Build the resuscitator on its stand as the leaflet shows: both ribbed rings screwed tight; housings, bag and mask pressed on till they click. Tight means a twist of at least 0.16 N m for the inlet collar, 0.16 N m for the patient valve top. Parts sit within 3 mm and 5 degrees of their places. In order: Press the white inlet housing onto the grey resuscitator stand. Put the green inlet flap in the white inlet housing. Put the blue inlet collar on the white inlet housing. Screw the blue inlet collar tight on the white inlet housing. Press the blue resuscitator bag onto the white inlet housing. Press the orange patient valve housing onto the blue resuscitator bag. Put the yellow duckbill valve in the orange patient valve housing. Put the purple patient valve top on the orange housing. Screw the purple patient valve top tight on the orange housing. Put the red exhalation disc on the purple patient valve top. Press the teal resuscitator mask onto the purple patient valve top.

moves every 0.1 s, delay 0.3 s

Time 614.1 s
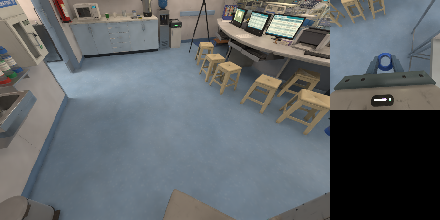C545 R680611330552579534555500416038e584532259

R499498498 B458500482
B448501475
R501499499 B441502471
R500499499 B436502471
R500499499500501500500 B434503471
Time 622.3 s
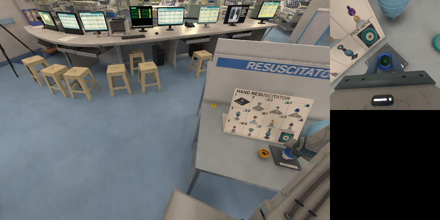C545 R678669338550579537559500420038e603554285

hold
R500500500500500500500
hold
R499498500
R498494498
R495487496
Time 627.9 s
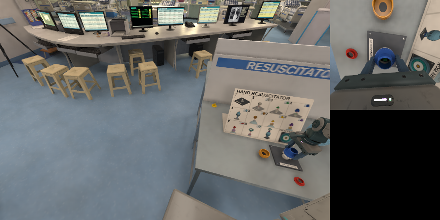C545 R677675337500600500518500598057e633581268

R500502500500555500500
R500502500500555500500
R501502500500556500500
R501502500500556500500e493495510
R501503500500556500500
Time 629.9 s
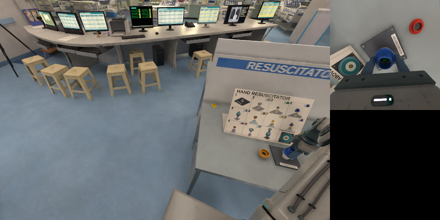C545 R677675337499600500418499443057e614571293

R501504498499550500500
R501504498499540500500
R501504498499527500514
R500504497499513500512
R500502499
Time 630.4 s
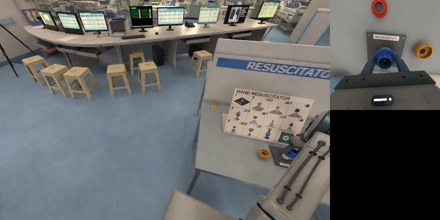C545 R677675337500600501403500523057e610572299

R500499500500500500500
R500498501500495500500
R500498500500488500500
R500498500500475500500
R500499500500460500500
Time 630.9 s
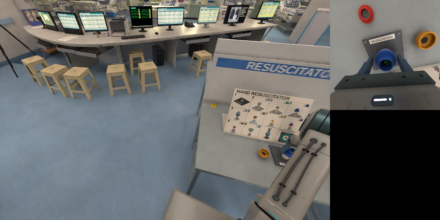C545 R677676336500600500408500539069e610573299

R500500500500449500500
R500500500500445500500
R500500500500445500500
R500499500501445500500e511498484
R500499500501445500500
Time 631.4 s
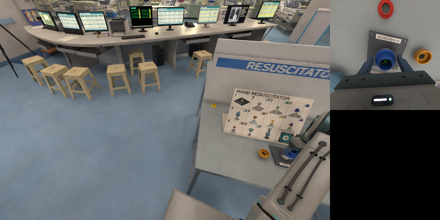C545 R677676337500600500403500476069e613572295

R501499499500445499500
R500500500500445499500
R499500500500445500500
R500500500500445500500
R500500500500445500500e511504485
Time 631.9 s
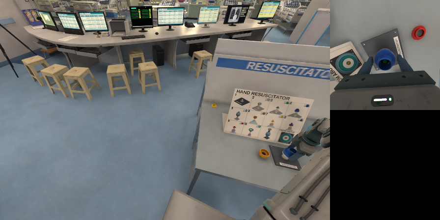C545 R677676336500600500468500405069e618571288

R500500500500445500500
R501500500500445500500
R500500501500445499500
R499500500500445499500
R500499499500445500500
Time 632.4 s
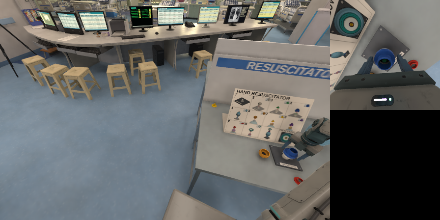C545 R677675337500600500570500429069e623573281

R500500500500445500500e511508487
R500500500500451500500
R500500500500461499500
R500500500500475499500
R500501500500489500500
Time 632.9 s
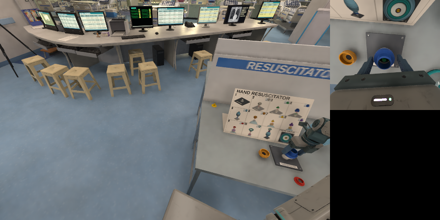C545 R677676337500600500600500510069e628576275

R500500500
R500500500500500500500
hold
R500500500
hold
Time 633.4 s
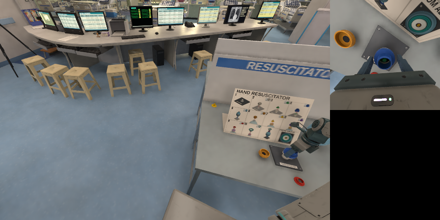C545 R677676336500600500592500539069e629577273

R500499500500500500476
hold
R500500500
hold
R501501500500505500500
R501502501500512500500
R501502501500525500500
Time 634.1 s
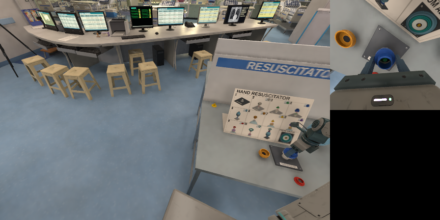C545 R677675336500600500592500539058e629576273

R501502501500541500500
R501503501500551500500
R501503501500555500500e493496510
R501503501500556500500
R502503501501556500500
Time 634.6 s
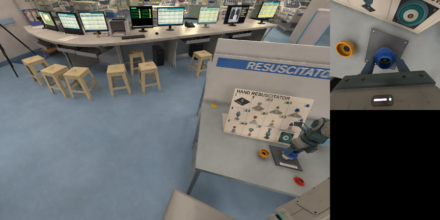C545 R677675337500600500600500496058e626574277

R502503500501556501500
R502503500500556501500
R502503500501556500500
R502503500501556500500
R502503500501556500500
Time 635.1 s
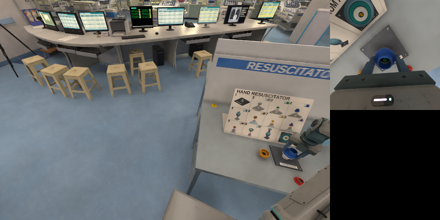C545 R677676336500600499551500414058e622572284

R502503500501556500500e493500510
R502503499501556500500
R502503499500557500500
R502503499500557500500
R502504498500556500500
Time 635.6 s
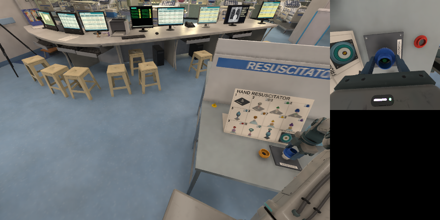C545 R676675337500600500456499410058e617572290

R502504498500556500500
R501504498499556500500
R501504498499550500500
R501504498499540500500e496503507
R501504498499527500514e498502504
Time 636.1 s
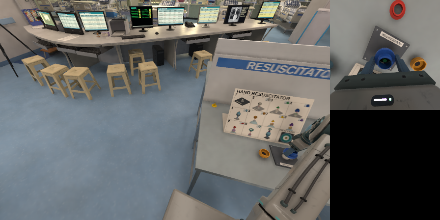C545 R677676337500600500400500499058e611572297

R500504497500513500512e500501502
hold
R500500500
R500498501500496500500
R500498500500488500500
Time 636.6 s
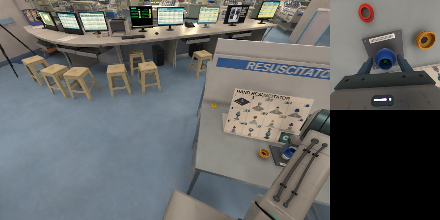C545 R677677336500600500408500539070e610573299

R500498500500475500500
R500499499500460500500
R500500500500449500500
R500500500500446499500
R500499500500445499500
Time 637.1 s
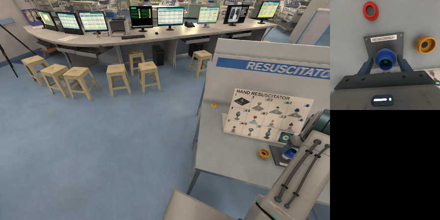C545 R677676337500600500401500514070e611572297

R500499500500445500500
R501500500500445500500
R500500500500445500500
R499500500500445500500e511501485
R500500500500446500500
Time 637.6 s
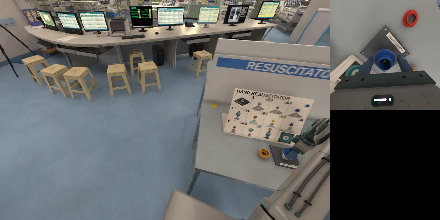C545 R677676337500600500433500425070e616572291

R501500499500446499500
R500500500500445499500
R499500500500445500500
R500500500500445500500
R500500500500445500500e511506486
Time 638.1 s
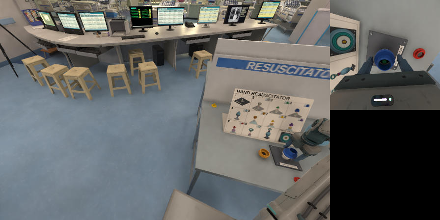C545 R677676336500600500526500403070e621572284

R500500500500445500500
R501500500500446499500
R500500500500446499500
R499500500500445500500
R500500500499445500500
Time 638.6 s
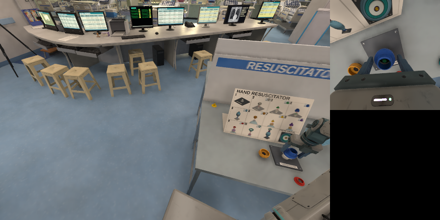C545 R677676337500600500595500470070e626575277

R501499500500451500500e509508489
R500500500500461500500
R500500499500475500500
R499500501500488499500
hold
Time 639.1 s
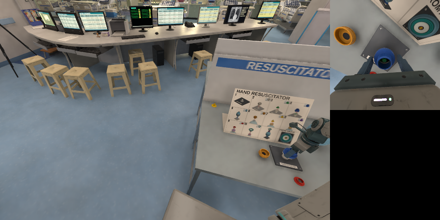C545 R677676336500600500578500563070e630578272

hold
hold
hold
R500500500500501500476
hold
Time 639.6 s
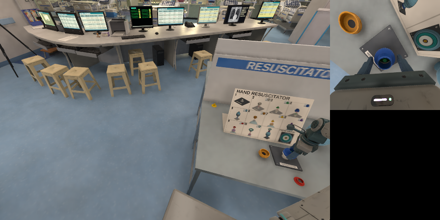C545 R677676337500600500570500571070e630578271

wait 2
R501500500500501500500
R501501500500507500500
R500502500500517500500
R500502500500533500500
R500502500500547501500
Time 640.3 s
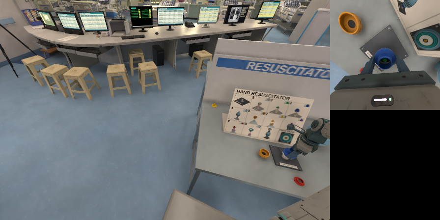C545 R677676336500600500572500570058e630578272

R501502500500554501500e494496509
R501502501500556500500
R501502501500556500500
R501502501501556501500
R501502501501556501500
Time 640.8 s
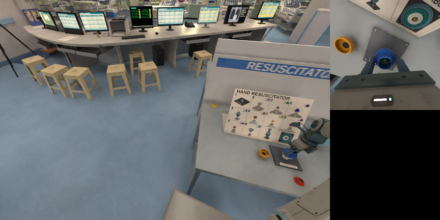C545 R677676336500600500600500505058e627575277

R502502501501556500500
R502503501501556500500e493499510
R502503500501556500500
R502503500501556500500
R502503500501556500500
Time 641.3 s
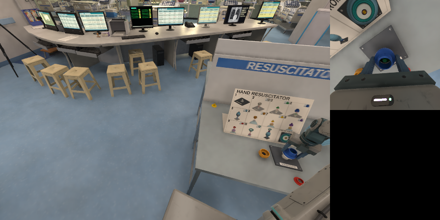C545 R676676337500600499558499419058e622573283

R502503500501556500500
R502503499501556500500
R502503499501556500500
R502503499501556500500
R502503499500556500500e493501511
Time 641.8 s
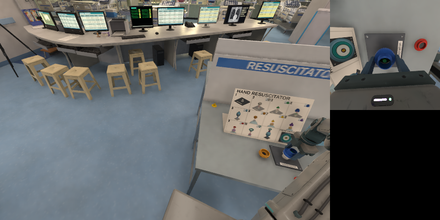C545 R676676337500600499454499411058e617572290

R502503498500555500500
R502503498500546499500
R501503498499535500500
R501503500500521499500
hold
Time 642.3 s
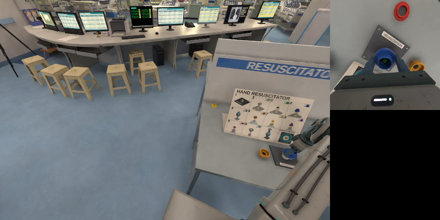C545 R677677337499600500403500477058e613573296

R501502499500506500500
hold
hold
R501502499500504500514
R501502500500504500512
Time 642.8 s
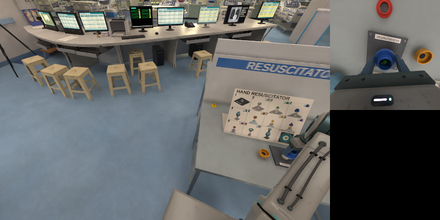C545 R677677337500600500400500498057e612572297

hold
hold
R500496499
R500490499500501500500
R501481500
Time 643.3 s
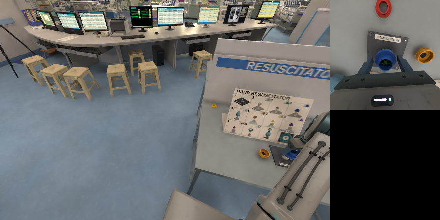C545 R677677337500600500400500501069e612573297

R502472501501500499500
R508469504502498496483
R515472506504494493500
R522476510505488490500
R525478511505480488500
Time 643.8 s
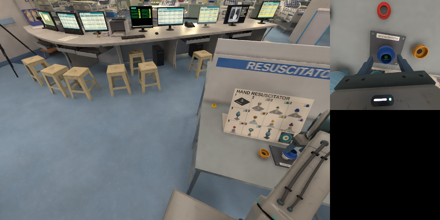C545 R678666337502600502400502501069e609568295

R526478512503472486500
R526478512501465484500
R527478512498459483500
R527477511496455481500
R527477511493454479500e509497483
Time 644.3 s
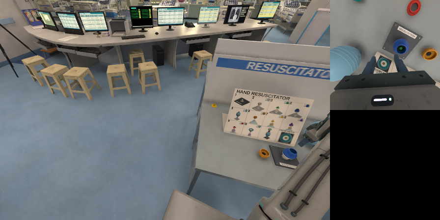C545 R691655343521597513411524462052e610564291

R526477512491454478500
R526477512489455477500
R526478512487456475500
R526477512487460474500
R526477511487464475500
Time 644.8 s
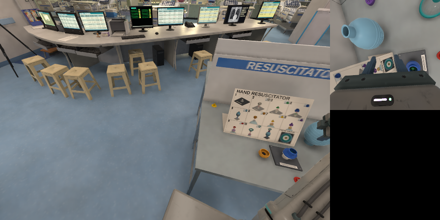C545 R705643349539588526480536409052e614563283

R527479511489470476500
R528483512492477478500
R526489512495485482500
R521495510497491487500
R513498506499496492500
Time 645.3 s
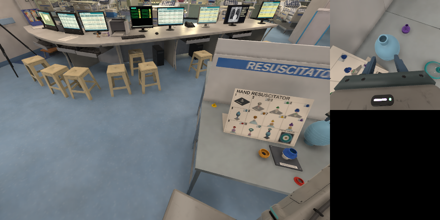C545 R719632355556574538547509412052e619566280

R506499502
R501499501501500499500
hold
hold
hold
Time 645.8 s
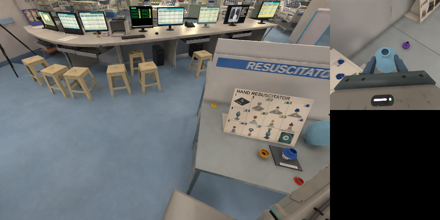C545 R725630358562567541555500417052e621570281

R503504502
R507509504
R512515508
R516517510
R515516510
R513513507
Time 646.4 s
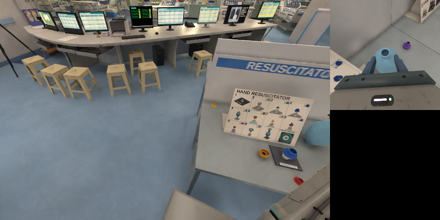C545 R728634360562567541555500416052e623575283

R509508505
R506506503
hold
hold
hold
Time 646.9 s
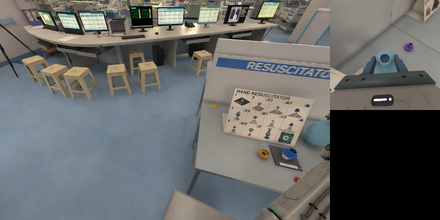C545 R733640364562567541555500417052e627587287

R500500500500500500470
hold
hold
hold
hold
